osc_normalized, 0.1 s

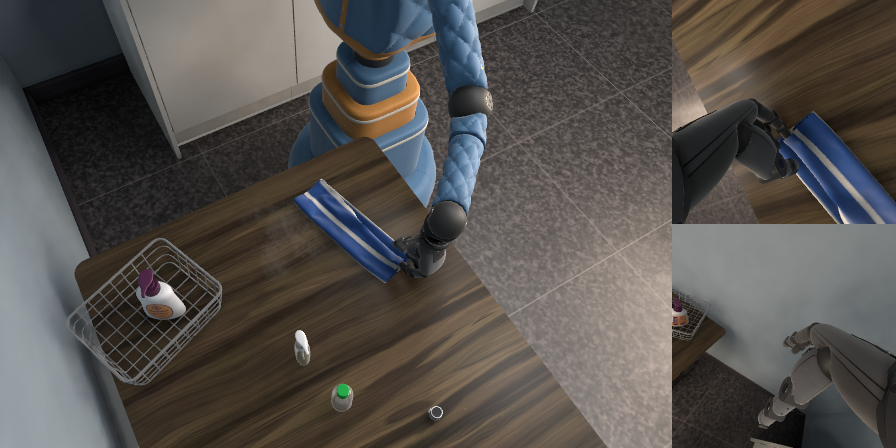R 596 52 1327, 0 0 -100, 100 0 0, 96, tips 17 -13 122, 29 106 123, 6 107 125, -18 107 121. L 331 642 786, 15 -69 -71, 14 -69 71, 17, tips 17 -21 123, 26 -72 125, 6 -37 103, -13 -41 66. Camera 765 1052 1905, -26 -42 -87, -87 50 2

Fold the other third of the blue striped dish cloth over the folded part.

[0.000, 0.000, 0.000, 0.000, 0.000, 0.000, -1.00, 0.000, 0.000, 0.000, 0.000, 0.000, 0.000, 0.000, 0.000, 0.000, 0.000, 0.000, 0.000, 0.005, -0.016, -0.002, 0.000, 0.000, 0.000, 0.69, 0.000, 0.000, 0.000, 0.000, 0.000, 0.000, 0.000, 0.008, -0.013, 0.000, 0.000, 0.000]
